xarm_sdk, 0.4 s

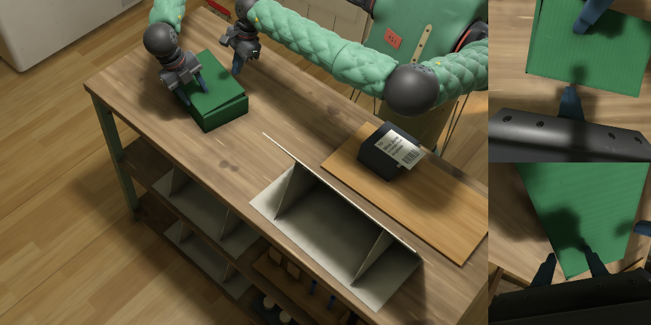R 764 -298 83, -23 31 -92, -94 18 29, 53. L 621 -278 96, 24 -4 -97, -19 -98 0, 0. Camera 1406 545 1218, -41 -41 -81, -71 70 1
right.set_servo_cartesian([764.4, -298.5, 83.0, 162.6, 14.7, -105.1])
right.set_gripper_position(412)
left.set_servo_cartesian([621.3, -278.4, 96.0, -179.9, -14.0, -10.9])
left.set_gripper_position(0)

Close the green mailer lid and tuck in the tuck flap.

right.set_servo_cartesian([762.4, -298.8, 78.5, 169.6, 15.0, -103.4])
left.set_servo_cartesian([652.5, -291.0, 98.0, -179.9, -14.0, -10.8])
left.set_gripper_position(2)
